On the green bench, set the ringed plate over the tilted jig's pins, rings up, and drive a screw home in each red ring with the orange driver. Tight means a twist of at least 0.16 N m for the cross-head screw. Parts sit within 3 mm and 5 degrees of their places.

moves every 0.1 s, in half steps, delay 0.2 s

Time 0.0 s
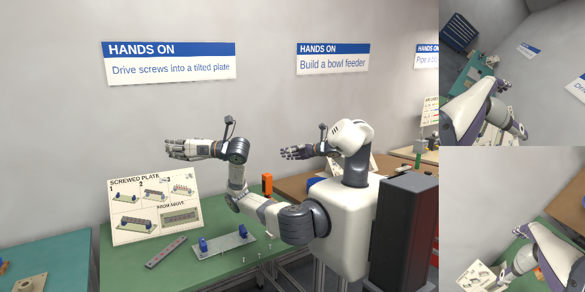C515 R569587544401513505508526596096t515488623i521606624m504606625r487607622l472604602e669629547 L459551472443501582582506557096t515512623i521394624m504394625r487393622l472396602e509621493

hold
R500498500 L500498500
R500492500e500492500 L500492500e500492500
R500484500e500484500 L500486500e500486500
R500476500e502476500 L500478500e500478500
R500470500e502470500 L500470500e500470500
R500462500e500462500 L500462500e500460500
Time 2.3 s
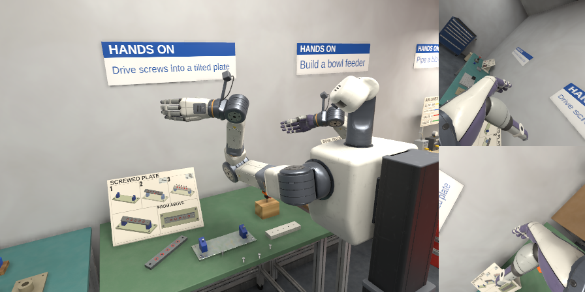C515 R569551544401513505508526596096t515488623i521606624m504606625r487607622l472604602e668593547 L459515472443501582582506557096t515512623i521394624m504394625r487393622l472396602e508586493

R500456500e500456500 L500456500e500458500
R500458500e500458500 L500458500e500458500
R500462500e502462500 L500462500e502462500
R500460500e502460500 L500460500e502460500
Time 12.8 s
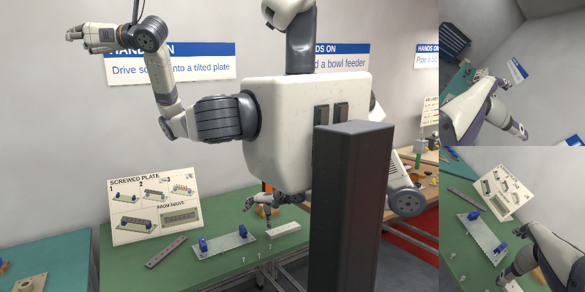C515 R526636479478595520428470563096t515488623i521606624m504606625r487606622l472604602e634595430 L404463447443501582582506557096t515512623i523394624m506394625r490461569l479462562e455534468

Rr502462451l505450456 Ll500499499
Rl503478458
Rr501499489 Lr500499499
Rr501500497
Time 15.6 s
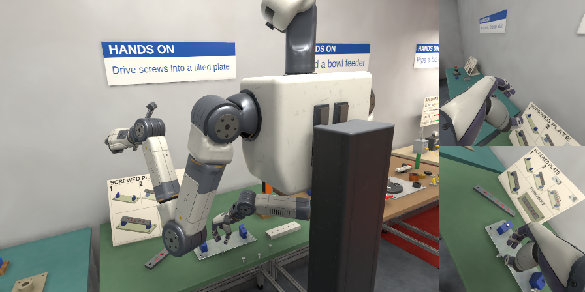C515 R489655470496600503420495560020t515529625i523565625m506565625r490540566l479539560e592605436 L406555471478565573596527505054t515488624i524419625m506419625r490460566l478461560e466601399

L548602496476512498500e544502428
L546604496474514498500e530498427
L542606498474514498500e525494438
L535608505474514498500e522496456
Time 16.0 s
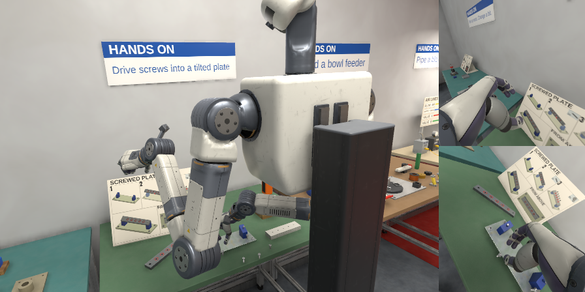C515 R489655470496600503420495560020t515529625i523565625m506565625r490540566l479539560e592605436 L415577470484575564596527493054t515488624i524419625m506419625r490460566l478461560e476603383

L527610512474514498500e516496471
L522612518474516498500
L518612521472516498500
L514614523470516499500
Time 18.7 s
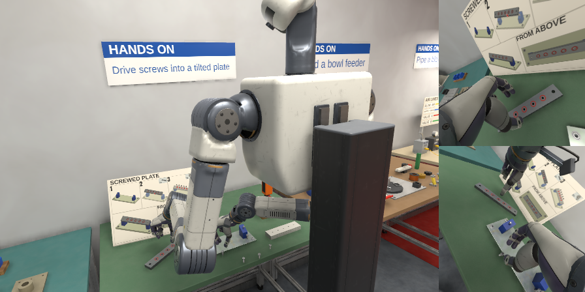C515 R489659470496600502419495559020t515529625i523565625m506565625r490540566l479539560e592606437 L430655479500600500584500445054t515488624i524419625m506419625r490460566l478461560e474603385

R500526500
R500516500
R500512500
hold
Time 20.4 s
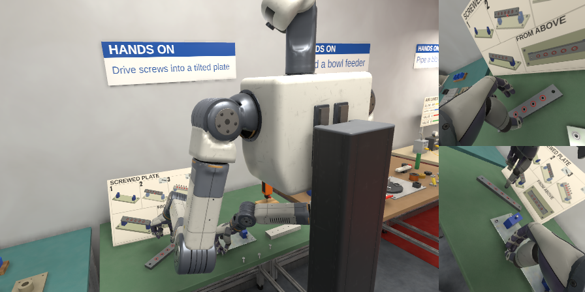C515 R489667470496600502419495559004t515538624i524558626m507556625r490540565l479539559e591606437 L430655479500600500584500445054t515488624i524419625m506419625r490460566l478461560e474603385

hold
Rm500499500
hold
hold
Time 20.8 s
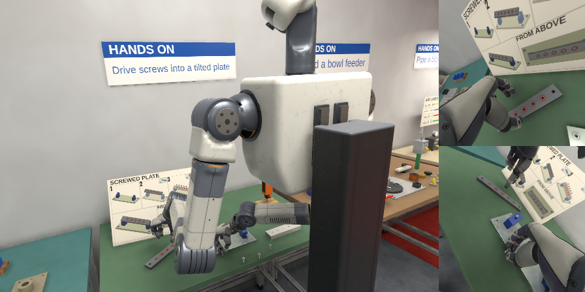C515 R489667470496600502419495559004t515538624i524558625m507556625r490541563l478540557e591606437 L430655479500600500584500445054t515488624i524419625m506419625r490460566l478461560e474603385

hold
R500494500 L500506500
R500486502 L502516500
R508468505502500500500 L502530500500498500500
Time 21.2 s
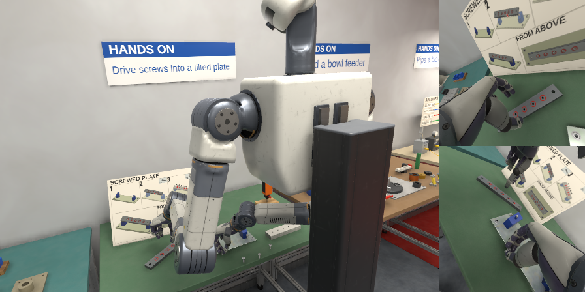C515 R489667470496600502419495559004t515538624i524558625m507556625r490541563l478540557e591606437 L430655479500600500584500445054t515488624i524419625m506419625r490460566l478461560e474603385

R517452511502502500500 L502540498
R534438519504504504500 L500546498
R551432532506508505500 L500550498
R572440542509510507500e578496519 L500542498
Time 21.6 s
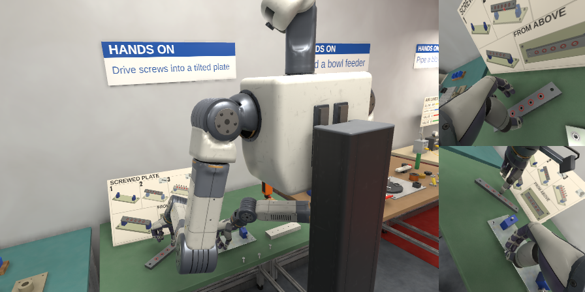C515 R491661471496600503420495559004t515538624i524558625m507556625r490541563l478540557e593606436 L431660479500600500584500446054t515488624i524419625m506419625r490460566l478461560e475604386

R585448551511512509500e595490534 L502532500
R593462554511512511500e596484516 L502520500500500500500
R595472558511514511500 L502514500
R597478558511514511500
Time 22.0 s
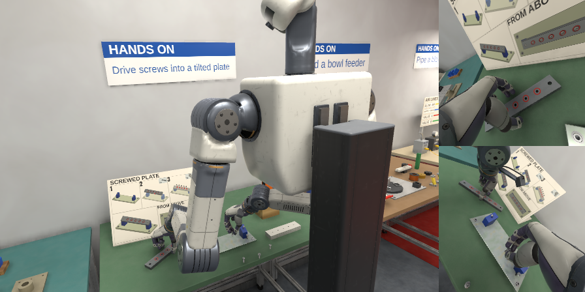C515 R503649479491599509424487564004t515538624i524558625m507556625r490541563l478540557e607605439 L430668479500600500584500446054t515488624i524419625m506419625r490460566l478461560e476604387

R598482560511512509500
R598488560511512509500
R600492564511514509500
R599496560511514511500
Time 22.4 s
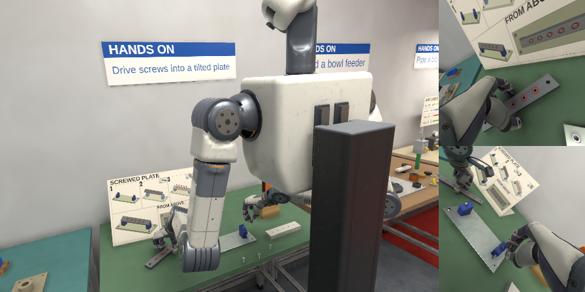C515 R522644490485597517431477569004t515538624i524558625m507556625r490541563l478540557e625600439 L431670479500600500584500446054t515488624i524419625m506419625r490460566l478461560e476604387

R598496560513514513500
R589500553513514511500e548468470
R578502545513514509500e531476465 Lt499500500m500500501
R555502533509512507500
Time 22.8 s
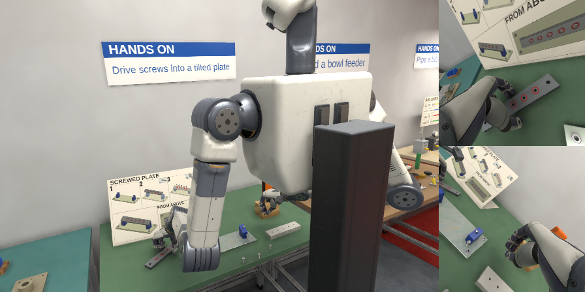C515 R541642503479594526440466572004t515538624i524558625m507556625r490541563l478540557e640592436 L431670479500600500584500446054t515488624i524419625m506419625r490460566l478461560e476604387

R536502523506508505500
hold
R504502504 Lm500499500
R500500500
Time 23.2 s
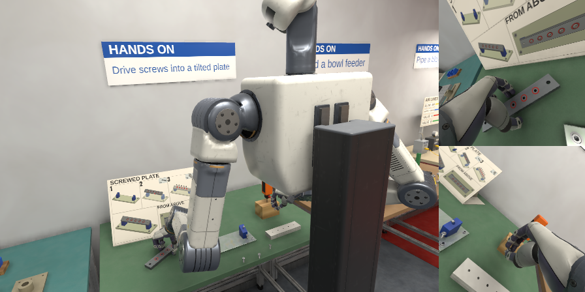C515 R554642510476591534448459574004t515538624i524558625m507556625r490541563l478540557e644589430 L431670479500600500584501446054t515488624i524419625m506419625r490460566l478461560e476604387

R500500500 Lt501500500
Rt501503499i499499500
Lt500495500i500505500m500505500
hold
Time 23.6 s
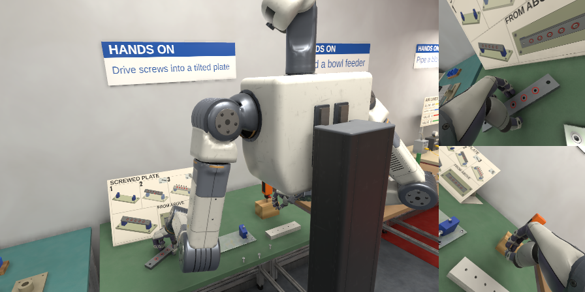C515 R554642511476591535448458574004t515538624i524558625m507556625r490541563l478540557e644589430 L431670479500600500584500446054t515488624i524419625m506419625r490460566l478461560e476604387

Li500505500
Lt500495500i500505500m500505500
Li500505500m500505500
Lt500496500i500505500m500505500
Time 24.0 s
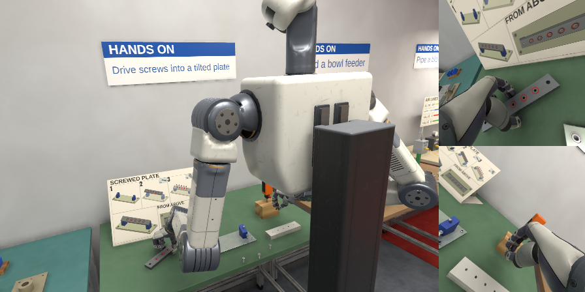C515 R554642511476591535448458574004t516538624i523559625m507556625r490541563l478540557e644589430 L431670479500600500584500446047t515485624i524423625m506424625r490460566l478461560e476604387

Lt500495500i500505500m500505500
Li500505500m500505500
Lt500495500i500505500m500499500
Lt500495500i500506500m500498500
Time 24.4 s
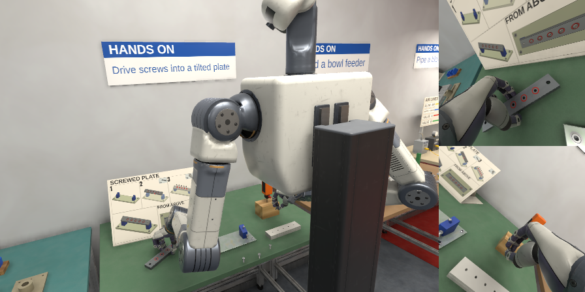C515 R554642511476591535448458574004t516538624i523559625m507556625r490541563l478540557e644589430 L431669479500600500584500446038t515482624i524429626m506429625r490460566l478461560e476604387

Lt500494500i500506500
Lt500498500i500502500m500501500
Lt502482496i498509497m500509497r500500498l500500499
Lt504465488i497517494m499517494r500500497l501500497
Lt505455480i497524491m499520491
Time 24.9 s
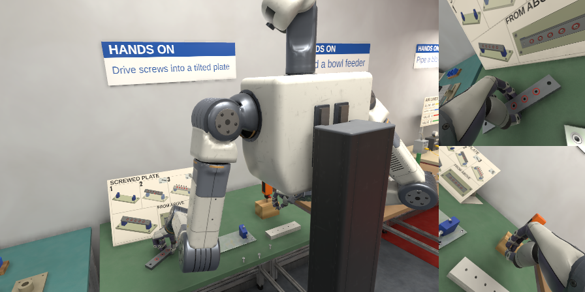C515 R554642511476591535448458574004t516538624i523559625m507556625r490541563l478540557e644589430 L431669479500600500584500446035t515480625i524432626m506428625r490460566l478461560e476604387

Lm499519492r500500497l501499497
Lt505456480i497525490m499520491r500500497l501499497
hold
Li496525491r500500497l500500498
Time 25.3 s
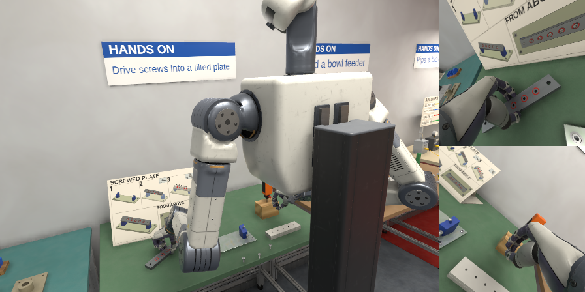C515 R554642511476591535448458574004t516538624i523559625m507556625r490541563l478540557e644589430 L431670479500600500584500446029t515477624i525432625m506432624r490460563l479461557e476604387

hold
Lr500499497l500500498
Rt500502500i500497499 L500504500
L500500500
L502490500t506456480r499499498l500499499
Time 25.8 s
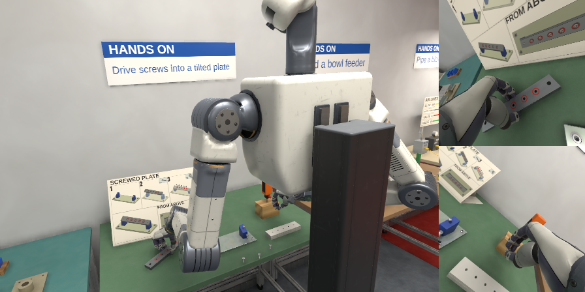C515 R554642511476591535448458574004t516538624i523559625m507556625r490541563l478540557e644589430 L431670479500600500584500446029t514477624i525433625m505432624r491459558l479460553e476604387

L506472499e493498487
Rt500502499i500499500 L514452499502502502500e496496480
L534438497506508503500r500498499l500499499
Rr500500501 L554428493509514507500
